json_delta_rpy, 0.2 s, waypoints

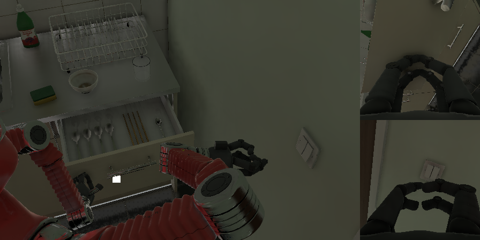R 480 -501 497, 49 -86 -14, 79 51 -34, 0, tips 0 0 147, 18 11 109, -18 11 108, -18 -11 108. L 459 156 17, 74 56 -37, -2 -54 -84, 0, tips 18 4 145, 18 -5 145, -18 -5 146, -18 4 146. Camera -183 -583 1329, 61 30 -73, 44 -90 0

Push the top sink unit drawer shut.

{"right": {"position": {"x": 1.2, "y": 0.8, "z": -0.2}, "rotation": {"roll": 0.0, "pitch": 0.1, "yaw": 0.0}, "thumb": {"thumb_x": -0.2, "thumb_y": 0.1, "thumb_z": -0.3}, "index": {"index_x": 0.0, "index_y": -0.3, "index_z": -0.4}, "middle": {"middle_x": 0.0, "middle_y": 0.4, "middle_z": -0.2}, "ring": {"ring_x": 0.0, "ring_y": -0.4, "ring_z": -0.2}}, "left": {"position": {"x": 16.1, "y": 15.5, "z": 0.2}, "rotation": {"roll": 0.0, "pitch": -0.1, "yaw": 0.2}, "thumb": {"thumb_x": 0.0, "thumb_y": -29.5, "thumb_z": -20.9}, "index": {"index_x": 0.0, "index_y": 42.3, "index_z": -34.5}, "middle": {"middle_x": 0.0, "middle_y": 42.6, "middle_z": -34.8}, "ring": {"ring_x": 0.0, "ring_y": -42.5, "ring_z": -35.7}}}
